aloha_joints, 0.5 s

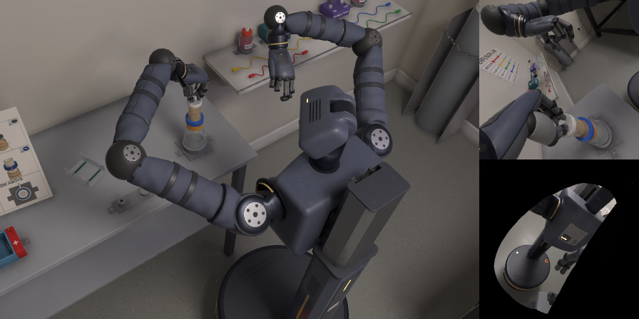R joints 118 37 -90 95 -28 106 92, 371 -130 1062, 0 0 -100, -94 34 0, 44, tips 15 18 125, 23 76 125, 6 76 125, -10 40 66, -21 39 60. L joints 127 44 -108 96 139 -62 -47, 500 108 1044, 13 -3 -99, -1 100 -4, 6, tips 17 -33 124, 21 -54 126, 4 -54 127, -12 -47 122, -27 -49 109. Torso joints 547. Base. Camera -382 665 2063, 47 -41 -78, -58 -81 8
[2.221, 0.763, -1.892, 1.668, 2.426, -1.090, -0.827, 0.06, 0.017, -0.033, 0.124, 0.021, -0.054, 0.126, 0.004, -0.054, 0.127, -0.012, -0.047, 0.122, -0.027, -0.049, 0.109, 2.056, 0.639, -1.579, 1.662, -0.481, 1.850, 1.599, 0.46, 0.015, 0.018, 0.125, 0.023, 0.076, 0.125, 0.006, 0.076, 0.125, -0.010, 0.040, 0.066, -0.021, 0.039, 0.060, 0.547, 0.000, 0.000, 0.000]

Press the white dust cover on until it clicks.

[2.213, 0.761, -1.892, 1.665, 2.423, -1.087, -0.831, 0.00, 0.017, -0.047, 0.120, 0.021, -0.045, 0.122, 0.004, -0.044, 0.122, -0.012, -0.047, 0.122, -0.027, -0.049, 0.109, 2.056, 0.639, -1.579, 1.662, -0.482, 1.849, 1.598, 0.45, 0.015, 0.018, 0.124, 0.023, 0.076, 0.125, 0.007, 0.076, 0.125, -0.010, 0.040, 0.067, -0.021, 0.039, 0.059, 0.547, 0.000, 0.000, 0.000]
